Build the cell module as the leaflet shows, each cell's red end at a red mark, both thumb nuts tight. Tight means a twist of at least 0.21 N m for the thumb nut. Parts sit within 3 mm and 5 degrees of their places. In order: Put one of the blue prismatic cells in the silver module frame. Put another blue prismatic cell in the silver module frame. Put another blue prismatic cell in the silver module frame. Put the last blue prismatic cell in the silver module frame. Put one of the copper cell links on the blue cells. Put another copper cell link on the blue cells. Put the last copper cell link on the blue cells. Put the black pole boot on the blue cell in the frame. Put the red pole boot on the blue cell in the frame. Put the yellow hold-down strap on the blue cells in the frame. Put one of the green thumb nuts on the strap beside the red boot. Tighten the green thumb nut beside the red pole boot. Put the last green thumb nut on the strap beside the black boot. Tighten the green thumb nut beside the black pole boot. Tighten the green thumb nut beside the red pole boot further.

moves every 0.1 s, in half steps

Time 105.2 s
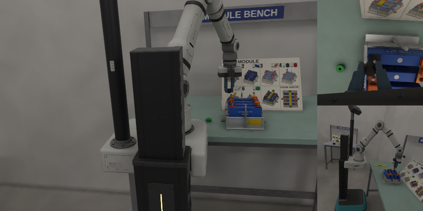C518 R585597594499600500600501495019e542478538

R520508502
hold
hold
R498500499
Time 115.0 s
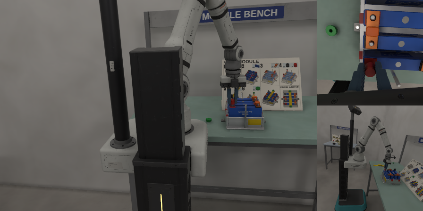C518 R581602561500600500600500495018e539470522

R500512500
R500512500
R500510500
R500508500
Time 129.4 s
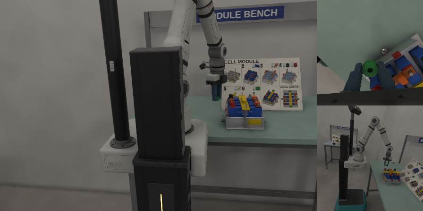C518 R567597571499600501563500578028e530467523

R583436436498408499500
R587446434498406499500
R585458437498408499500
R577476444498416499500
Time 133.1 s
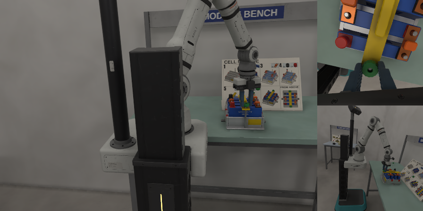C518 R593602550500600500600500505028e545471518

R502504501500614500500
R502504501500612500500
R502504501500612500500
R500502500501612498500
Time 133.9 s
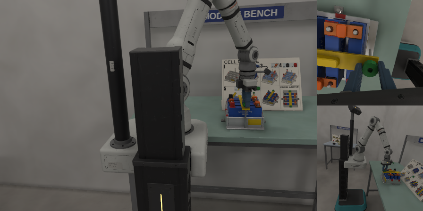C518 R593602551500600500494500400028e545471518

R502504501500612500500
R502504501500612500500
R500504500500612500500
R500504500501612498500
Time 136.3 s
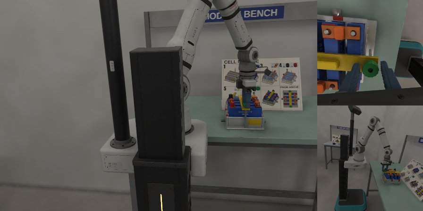C518 R593602551500600500509500400038e545471518

R501500498500384500500
R500500500500382500500
R500498500500382500500
R500498500500384500500
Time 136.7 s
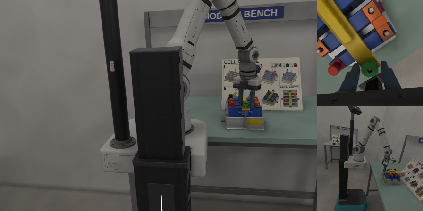C518 R593602550500600501582501443038e545471518

R500500500500384500500
R500500500500382500500
R500500500498382499500
R500498500498384499500
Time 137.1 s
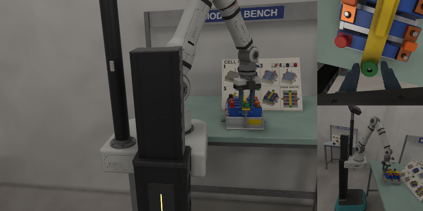C518 R594602550500600500596500527038e545471518

R500500500500384500500
R500500500500384500500
R498500499500384500500
R498498499500382500500
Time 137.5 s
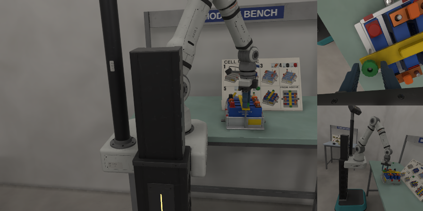C518 R594602550500600500541500591038e545471518

R500498500500382500500
R502500501500390500462
R500500500500430500500
R500500500500474500500
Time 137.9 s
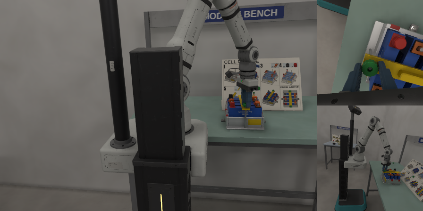C518 R595602550500600499478501598029e545471518

hold
hold
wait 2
R500498500500548500500
R500498500500598500500
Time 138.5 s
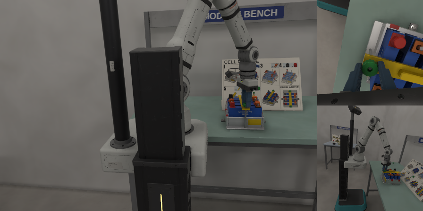C518 R595602550500600499491501600029e545471518

R500498500500616500500
R500498500500616500500
R500498500500616500500
R500498500500618500500
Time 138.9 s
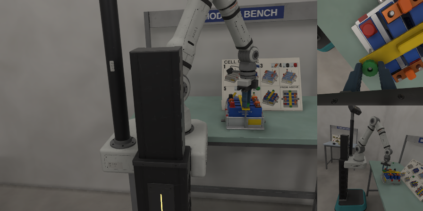C518 R594602550499600500571501571029e545471518

R500500500500618500500
R502500501500616500500
R502500501500616500500
R502500501500618500500
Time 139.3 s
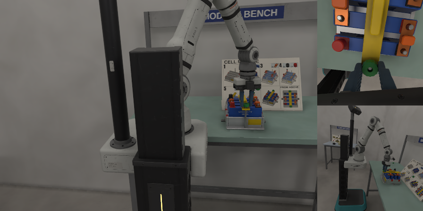C518 R593602550499600500600501491029e545471518

R502500501500618500500
R502500501500616500500
R502500501500616500500
R502500501500618500500
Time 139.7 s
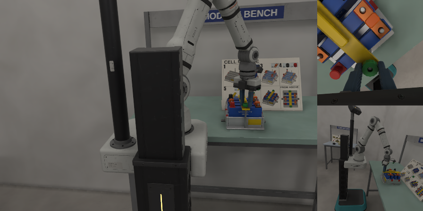C518 R593602550500600501557501418029e545471518

R502500501500618500500
R502500501500616500500
R503500499500616500500
R503500499500616500500
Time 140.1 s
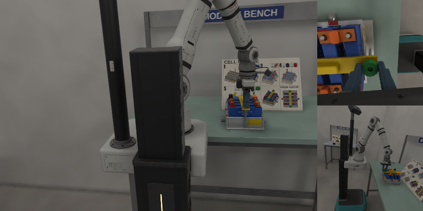C518 R593602551500600501473501404029e545471518

R503500499500618500500
R503500499500618500500
R501500498500616500500
R501500498500616500500
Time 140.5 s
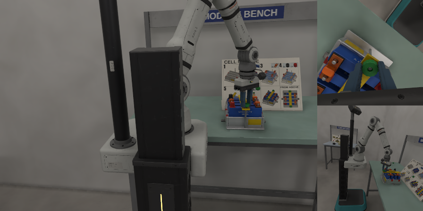C518 R594602551501600500409501459029e545471518

R501500498500618500500
R501500498500618500500
R501500498500616500500
R501500498500608500514
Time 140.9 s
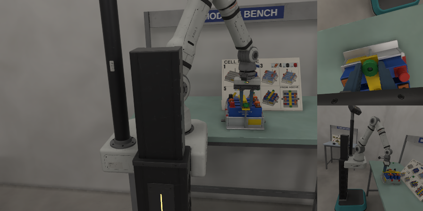C518 R595602551501600500410501544029e545471518

R501500498500570500509
R500500500500520500500
R500500500500456500500
R498500499500406500500
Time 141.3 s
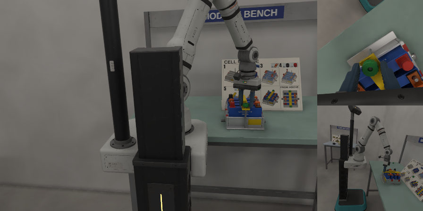C518 R595602551500600500419501558038e545471518

R498500499500386500500
R500498500500382500500
R500498500500382500500
R500500500500382500500
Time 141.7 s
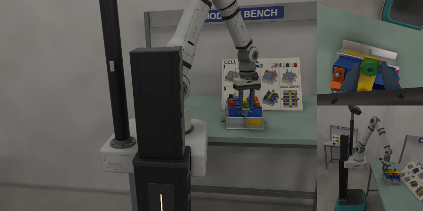C518 R594602551501600500403501475038e545471518

R500500500500382500500
R500500500499382502500
R500500500500382500500
R500500500500382500500
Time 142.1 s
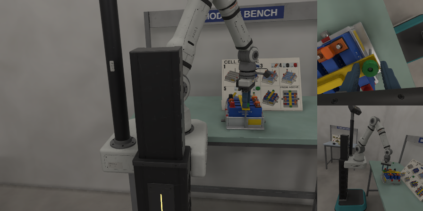C518 R593602551500600500458501409038e545471518

R500500500500382500500
R500500500500382500500
R500500500500382500500
R500498500500382500500
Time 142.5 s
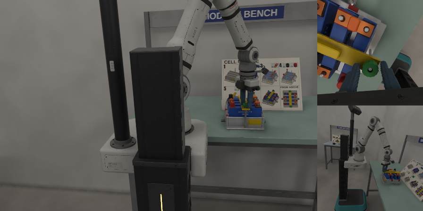C518 R593602551500600501543501410038e545471518

R500498500500382500500
R500500500500382500500
R500500500500382500500
R501500498500382500500
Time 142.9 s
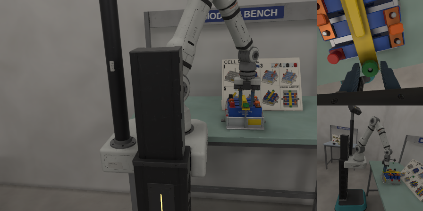C518 R593602550499600501597501476038e545471518

R499500497500382500500
R498500499500382500500
R500500500501382498500
R502500501501382498500
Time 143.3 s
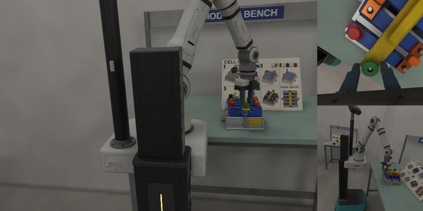C518 R594602550499600500586501551038e545471518

R500500500500382500500
R500498500500382500500
R500498500500382500500
R500500500500390500462
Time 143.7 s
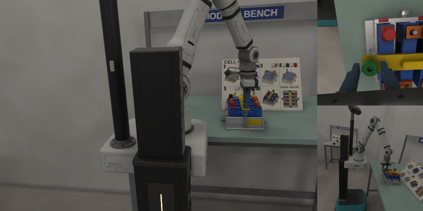C518 R594602550499600500504500600038e545471518

R500500500500430500500
R500500500501474498500
hold
R500500500500500500500
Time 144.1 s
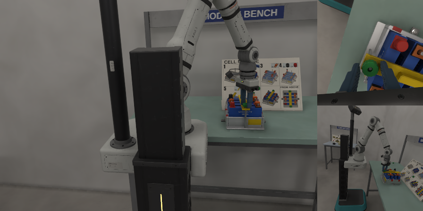C518 R595602550500600500473500596038e545471518

R500500500
hold
hold
hold
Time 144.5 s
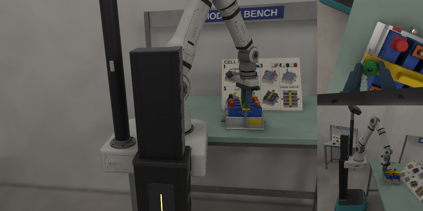C518 R595602550500600500473500596029e545471518

hold
R500500500500548500500
R500500500500598500500
R500500500500616500500
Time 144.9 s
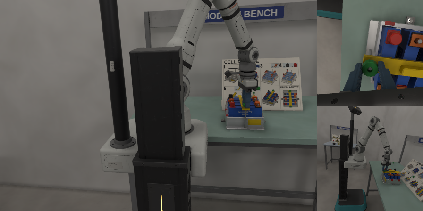C518 R594602550500600500508500600029e545471518

R500500500500618500500
R500500500500618500500
R500500500500618500500
R500500500500618500500
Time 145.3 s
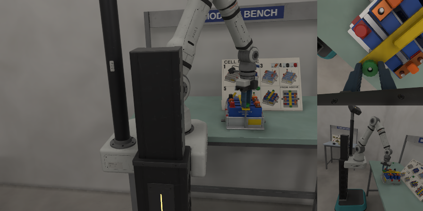C518 R594602550500600500575500566029e545471518

R500500500500618500500
R500500500500618500500
R500500500500618500500
R500500500500618500500
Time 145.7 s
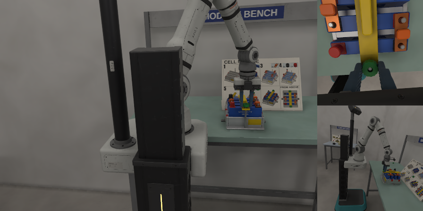C518 R593602550500600500596500473029e545471518

R500500500500620500500
R500500500500620500500
R500500500500618500500
R500500500500618500500
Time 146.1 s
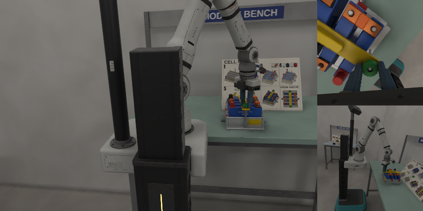C518 R593602551500600500540500408029e545471518

R500500500500618500500
R500500500500618500500
R500500500500618500500
R501500498500618500500
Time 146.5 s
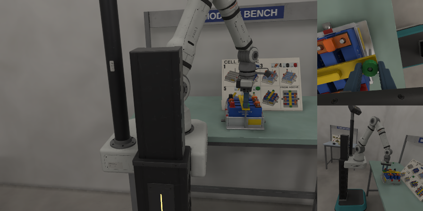C518 R593602551500600500454500411029e545471518

R501500498500618500500
R501500498500618500500
R501500498500618500500
R501500498500618500500
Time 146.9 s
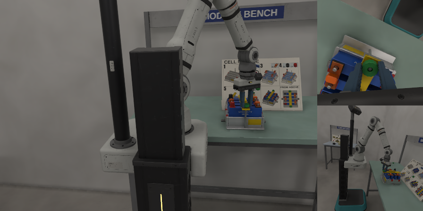C518 R594602551500600500402500479029e546471518

R501500498500618500500
R501500498500618500500
R501500498500612500515
R501500498500572500509
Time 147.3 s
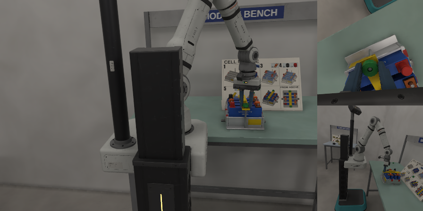C518 R595602551500600500421500561031e546471518

R500500500500518500500
R500500500500456500500
R500498500500406500500
R500498500500384500500
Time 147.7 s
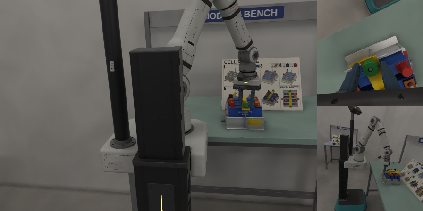C518 R595602551500600500408500540038e546471518

R500500500500380500500
R500500500500380500500
R498500499500382500500
R498500499500382500500
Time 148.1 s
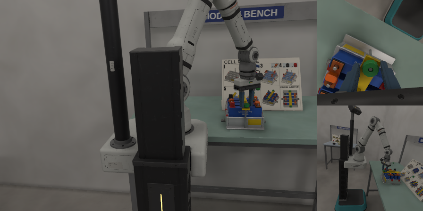C518 R594602551500600500411500454038e545471518

R500500500500380500500
R500500500500380500500
R500500500500382500500
R500500500500382500500
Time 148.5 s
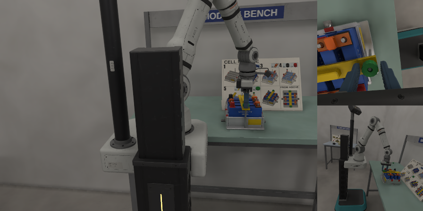C518 R593602551500600500480501402038e545471518

R500500500500382500500
R500500500500380500500
R500500500500380500500
R500500500500382500500
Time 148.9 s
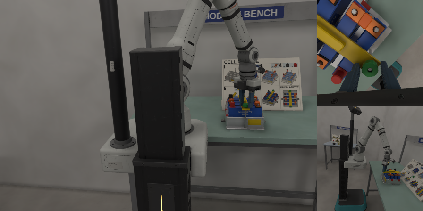C518 R593602550500600501564501423038e546471518

R500500500500382500500
R500498500498380499500
R500498500498380499500
R500500500500382500500
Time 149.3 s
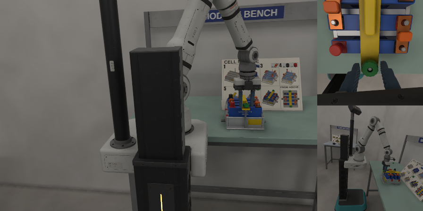C518 R593602550500600500600500501038e545471518

R500500500500382500500
R500500500500380500500
R500500500500380500500
R500500500500382500500
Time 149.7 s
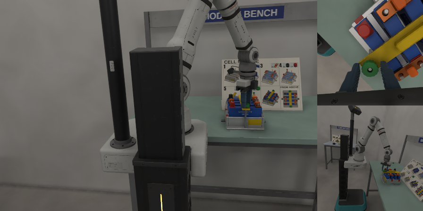C518 R594602550500600500562500579038e546471518

R500500500500382500500
R500500500500380500500
R500500500500388500462
R500500500500430500500
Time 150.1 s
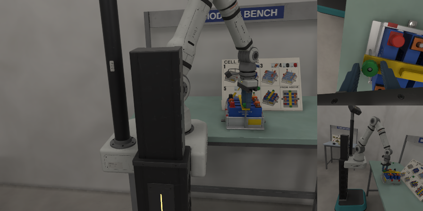C518 R595602550500600499480501598037e546471518

R500500500500474500500
hold
hold
hold
hold
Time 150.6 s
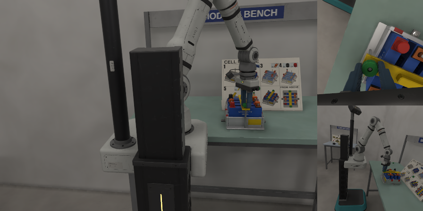C518 R595602550500600499468501595028e546471518

R500500500500548500500
R500500500500598500500
R500500500500618500500
R500500500500618500500
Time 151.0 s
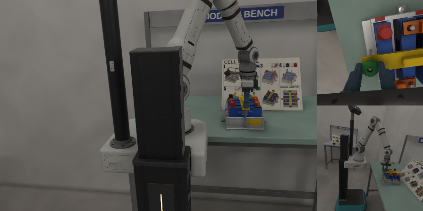C518 R594602550500600500536501593028e546471518

R500500500500618500500
R500500500500620500500
R500500500500620500500
R500500500500620500500
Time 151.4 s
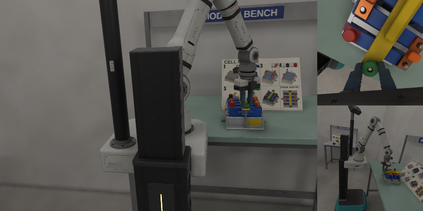C518 R593603550499600500595501531028e546471518

R500500500500618500500
R500500500500618500500
R500500500500620500500
R502500501500620500500
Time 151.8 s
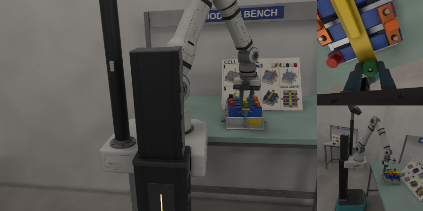C518 R593603550500600501584501445028e546471518

R502500501500618500500
R502500501500618500500
R502500501500620500500
R503500499500620500500
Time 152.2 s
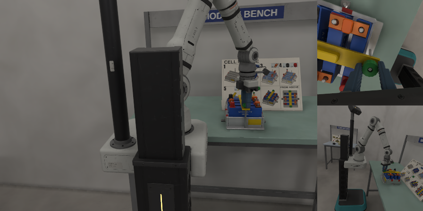C518 R593603551500600501510501400028e546471518

R503500499500618500500
R503500499500618500500
R503500499500620500500
R501500498500620500500
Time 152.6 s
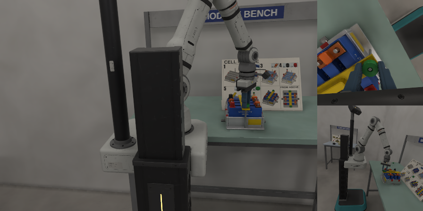C518 R594603551501600500429501430028e546471518

R501500498500618500500
R501500498500618500500
R501500498500620500500
R501500498500620500500
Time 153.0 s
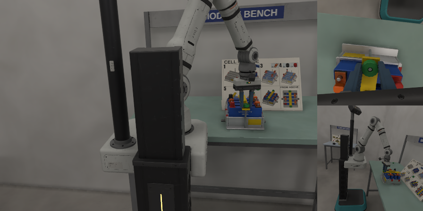C518 R594603551501600500401501511028e546471518

R501500498500620500500
R501500498500610500514
R501500498500570500509
R500500500500528500500
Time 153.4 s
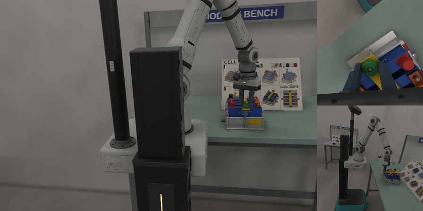C518 R595603551500600499427501569035e546471518

hold
hold
hold
hold
R499470497
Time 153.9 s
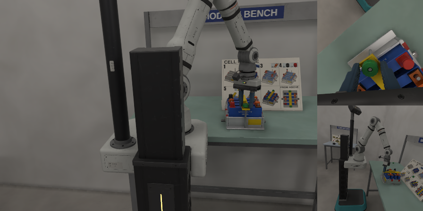C518 R595602551500600499428501569037e546471518

R498442499
R495432504500494500500
R485438514500484500500
R466464539500460500500
